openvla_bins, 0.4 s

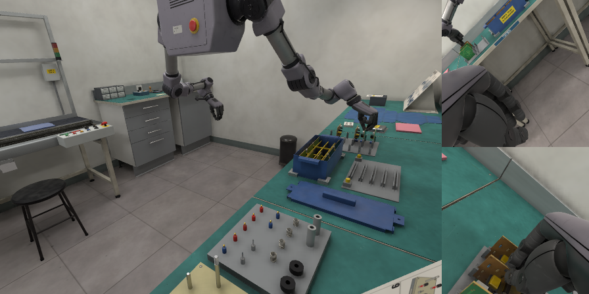R 710 -92 1074, 11 94 33, 81 11 -57, 0, tips 15 41 124, 21 52 126, 5 51 124, -11 40 62, -27 37 57. L -26 -194 1488, 16 93 33, -68 -14 72, 8, tips 15 -35 124, 21 -58 125, 5 -58 125, -11 -40 66, -27 -38 59. Base. Camera 427, -6 -93 -36

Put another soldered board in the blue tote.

127 116 123 128 128 128 0 128 128 128 128 128 128 128 127 128 128 128 126 128 128 127 128 128 128 128 128 128 21 128 128 128 128 128 128 128 128 128 128 128 128 128 128 128 128 128 128
